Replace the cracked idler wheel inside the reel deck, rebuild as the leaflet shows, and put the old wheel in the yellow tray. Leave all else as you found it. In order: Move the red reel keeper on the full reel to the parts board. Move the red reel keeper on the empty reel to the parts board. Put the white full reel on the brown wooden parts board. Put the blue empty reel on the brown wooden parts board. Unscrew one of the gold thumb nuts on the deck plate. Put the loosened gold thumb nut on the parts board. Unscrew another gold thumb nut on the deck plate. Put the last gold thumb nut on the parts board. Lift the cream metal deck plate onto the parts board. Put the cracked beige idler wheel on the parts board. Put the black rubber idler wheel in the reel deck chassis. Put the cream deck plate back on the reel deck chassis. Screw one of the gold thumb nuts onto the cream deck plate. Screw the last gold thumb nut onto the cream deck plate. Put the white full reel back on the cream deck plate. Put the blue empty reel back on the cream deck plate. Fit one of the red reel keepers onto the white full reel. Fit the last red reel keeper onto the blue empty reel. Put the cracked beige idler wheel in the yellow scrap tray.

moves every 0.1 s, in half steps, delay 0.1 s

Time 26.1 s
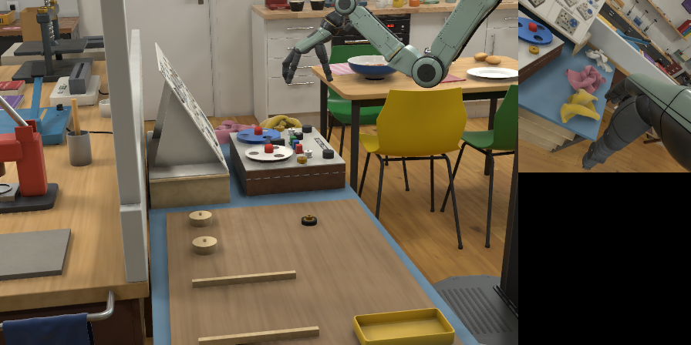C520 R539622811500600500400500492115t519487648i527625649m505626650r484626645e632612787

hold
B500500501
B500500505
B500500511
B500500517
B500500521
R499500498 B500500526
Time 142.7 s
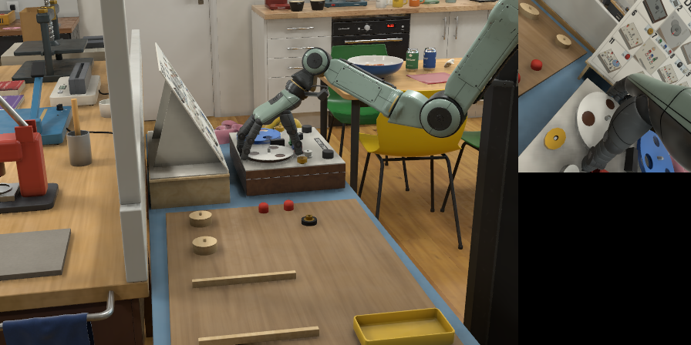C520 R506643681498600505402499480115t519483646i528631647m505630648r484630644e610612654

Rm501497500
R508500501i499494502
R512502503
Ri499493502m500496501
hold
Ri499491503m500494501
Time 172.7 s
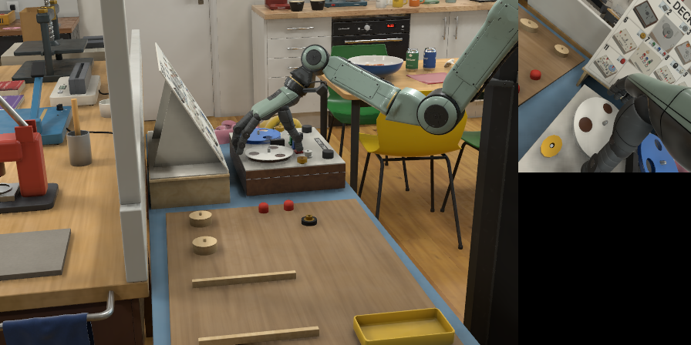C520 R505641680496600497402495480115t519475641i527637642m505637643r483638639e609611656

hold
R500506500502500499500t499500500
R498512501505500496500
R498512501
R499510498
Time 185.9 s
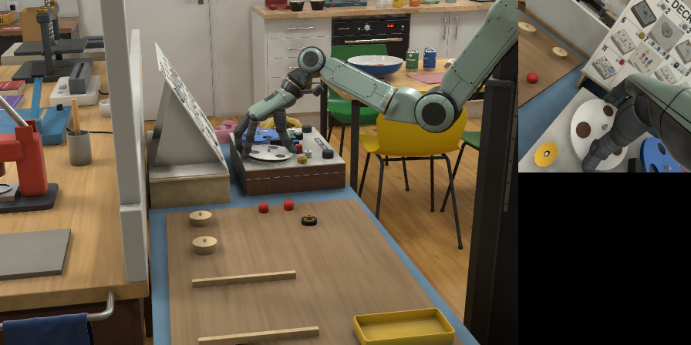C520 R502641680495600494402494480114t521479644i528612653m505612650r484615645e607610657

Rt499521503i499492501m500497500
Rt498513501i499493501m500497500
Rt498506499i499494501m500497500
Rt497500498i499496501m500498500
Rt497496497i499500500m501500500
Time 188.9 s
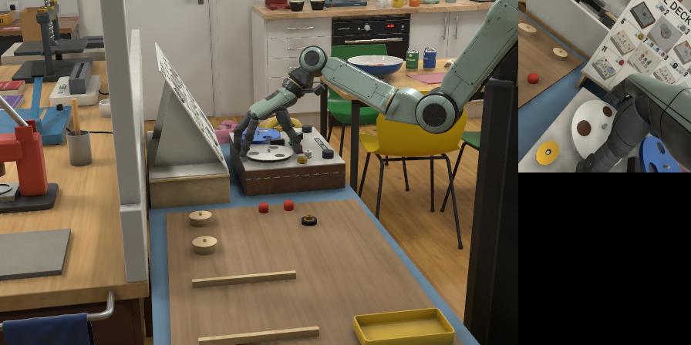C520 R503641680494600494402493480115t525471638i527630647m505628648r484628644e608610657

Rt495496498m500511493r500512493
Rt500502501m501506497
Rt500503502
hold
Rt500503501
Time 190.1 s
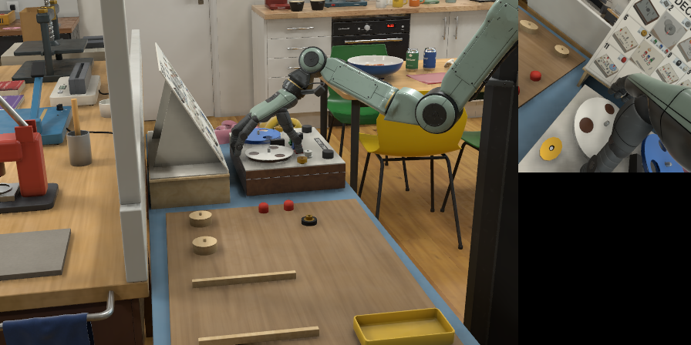C520 R504643680497600495402496480115t520473639i527639641m506640642r484640637e608610657

hold
R500502500t500501500m500498500
Rt500504503i500496503m500495503r500496503
Rt500508505i500493505m500492505r500493505
Rt500510506i500490506m500490506r500490506
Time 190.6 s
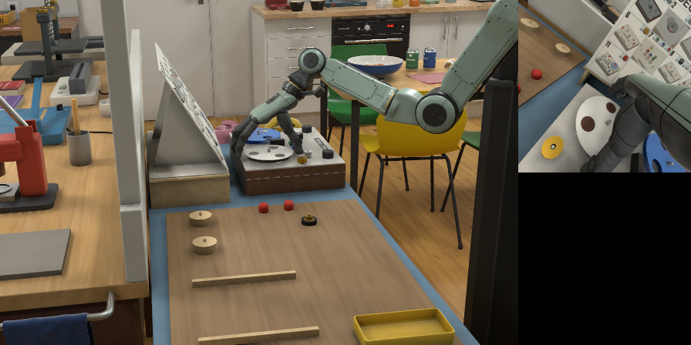C520 R504643680498600495402497480115t520475641i527637642m506636643r484638639e608610657

Rt500509505i500493504m500494504
Ri500494504m500495503r500495503
Rt500502500i500499501m499500500r500495502
Rt500510502i500495501m500498500r500495502
Rt500520504i500491502m500496500r500497501
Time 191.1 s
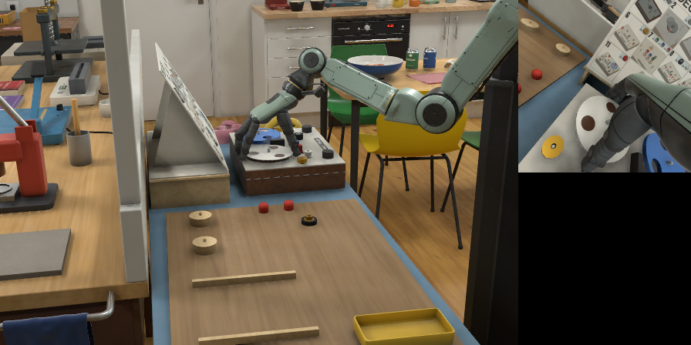C520 R504643680498600495402497480115t520483646i527627649m505628649r484626645e608610657

Rt500530504i500487502m500492500
Rt500531504i499488502m500493501
Rt500532505i499484503m500491502r500498500
Rt500523505i499488503m500493502r500495500
Rt499517505i499491503m500494502
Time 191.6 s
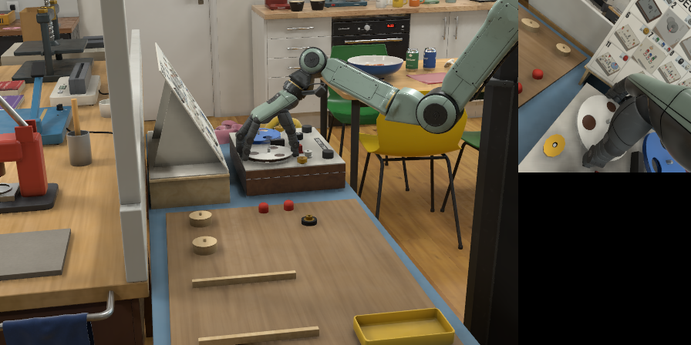C520 R505643679498600495402497480115t520488647i528622650m505625649r484623646e608610657

Rt499529505i499486503m501492501
Rt499534505i499484503m501491501
Rt499535505m501492501
Rr500496501
Ri498484504
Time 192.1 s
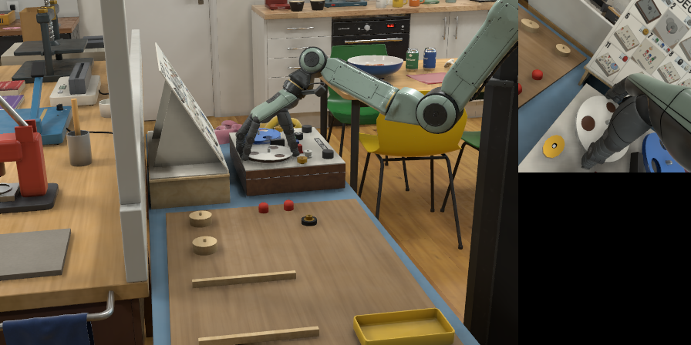C520 R505643679498600495402497480115t521487648i528622650m505624650r484620646e608610657

Rm501491501
Rt498530505i498485503m501492501
R496504501t499513503i499493501m500496500r500499500
R496502501t500501500i501500500m500501500r500501500
R497500500t500501500i500501500
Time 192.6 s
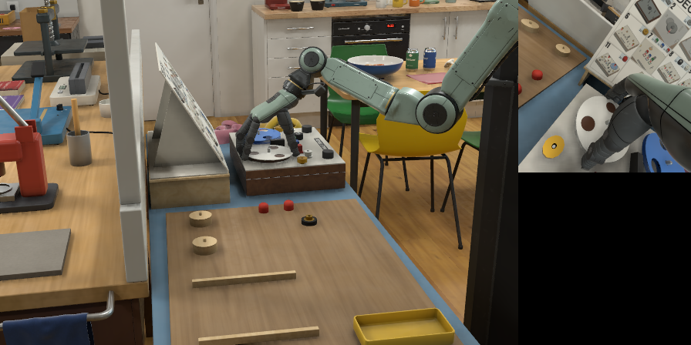C520 R504643680498600495402497480115t521485647i528622650m505624650r484620646e608610657

Rt500501500i500501500m500502500r500502500
Rt500501500i500501500r500502500
Rt500500499i500502499m500503499r500503500
Rt499496497i500506497m500506497r500507499
Rt498491494i500512494m500509495r500513494
Rt497489492i499518489m500510493r500514492
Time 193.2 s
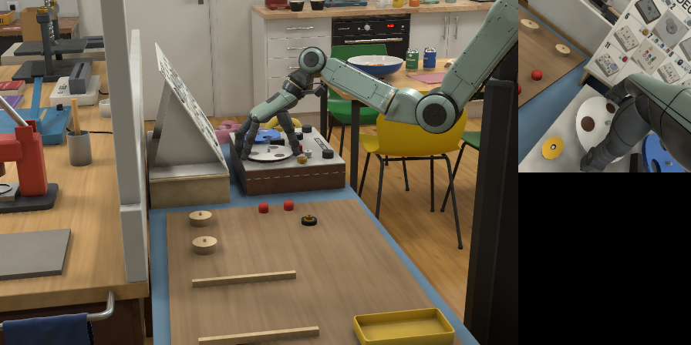C520 R504643679498600495402497480115t521481644i528624650m505630648r483626645e608610657

Rt499490494i499512492m500511493r500512492
Rt500495497i500509492r500508494
Rt501499500
R498500501500500503500i500503498
R497502502498500504500
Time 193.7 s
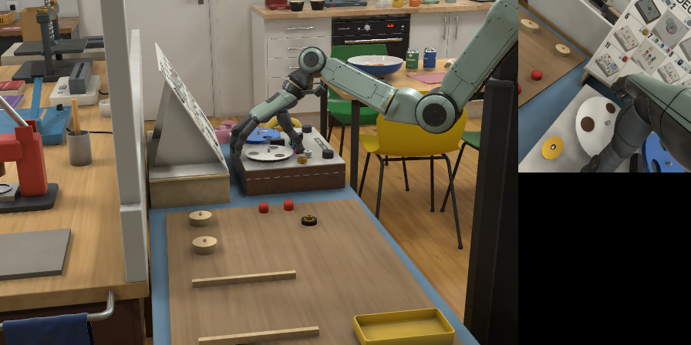C520 R504643679497600495402496480115t519471638i527641638m505642640r483642635e608610657

R497502502498500504500
R498502501
hold
hold
R500500500t500502501i500499501m501497502r500499501
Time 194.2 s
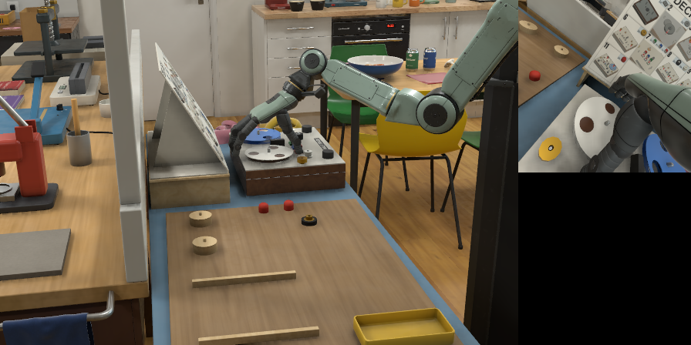C520 R503643680495600494402494480115t519471638i527641638m505642640r483642635e609611657

Rt500506503i500495504m501493504r500496504
Rt500509505i500492506m500490506r500493506
Rt500510506i500490507m500490507r500490507
Ri500489506m500490506r500489506
Rt500498500i500489506m500489504r500489505
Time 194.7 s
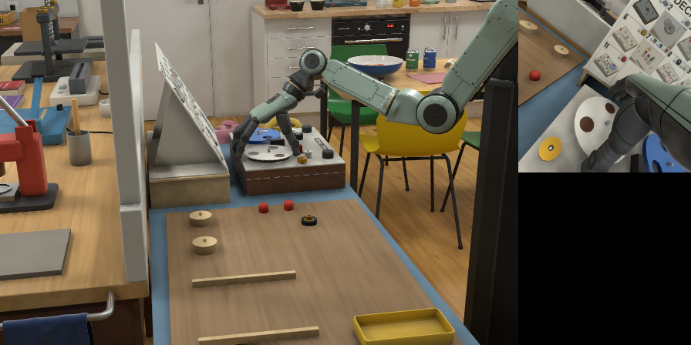C520 R504643680495600494402494480115t519479644i527630647m505629648r483631643e609611657

Rt500492494i500489503m500489501r500489502
Ri500490502m500489500r500489501
Ri500493501m500489500r500490500
Ri500494500m500502500r500494500
Ri500495500m500503500r500495500
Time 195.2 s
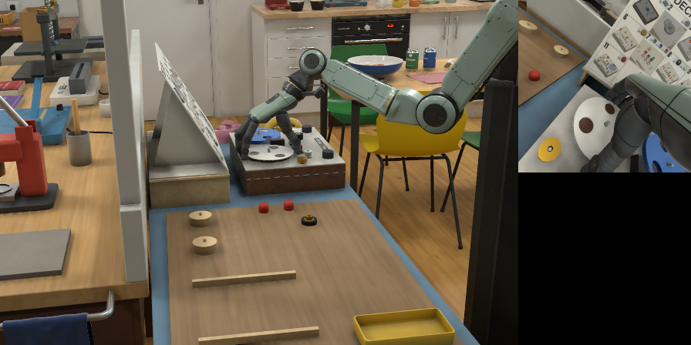C520 R503643680495600494402494480115t519472638i527616650m505617650r484615645e609611657

Rt500502501i500499500m500498500
Rt500510504i500494501m500493500
Rt501519507i500488502m500491500r500496500
Rt501523507i500484502m500490500r500495500
Ri499485502m500490500r500495501
